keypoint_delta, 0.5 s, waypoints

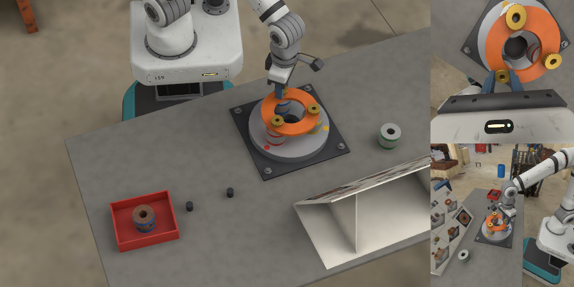R 140 1455 1157, 0 100 0, -39 0 -92, 30. Camera 1559, -2 83 56, 100 2 0

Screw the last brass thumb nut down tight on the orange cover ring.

R500500501504501513497501483
